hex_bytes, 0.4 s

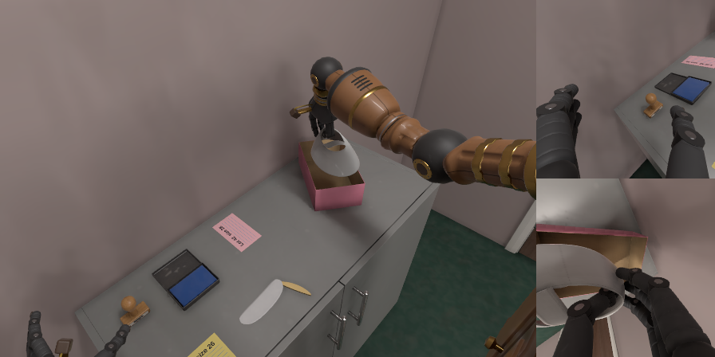R 134 609 889, 6 93 35, -31 -32 89, 0, tips 0 -12 145, 23 -4 145, 0 4 148, -23 -4 145. L -370 622 303, -26 31 92, 91 39 13, 126, tips 0 76 145, 23 -74 147, 0 -74 147, -23 -74 147. Camera 788, -3 67 75, 100 5 0

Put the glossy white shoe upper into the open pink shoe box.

75C92B8688587519F9FFF800800800800800800800800800800800800800800800800800800000800800800800800800800800800800800800
